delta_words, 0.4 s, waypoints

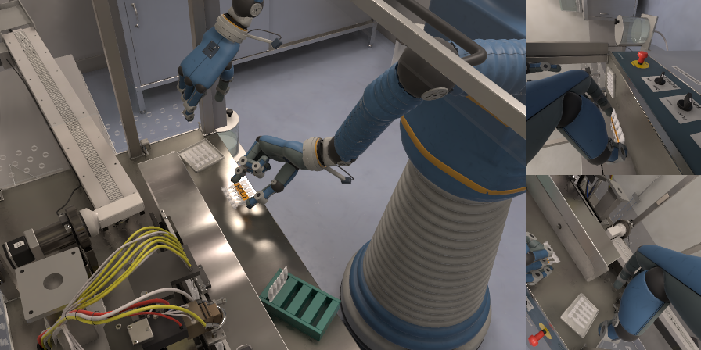R -164 941 1193, -18 97 18, -67 2 -74, 58, tips 26 17 198, 26 132 200, 11 70 119, -19 64 106. L -47 1090 1009, -73 57 -37, 45 0 -89, 48, tips 26 -23 198, 27 -123 200, 11 -71 102, -19 -68 90. Camera 1155, 0 72 70, 100 0 0

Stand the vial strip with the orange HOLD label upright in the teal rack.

R right 0 tipaway 0 close 1t500500500i500501500m500500500r500500500 L up 7 tipaway 0 close 15t501486499i502514499m500499499r500499499
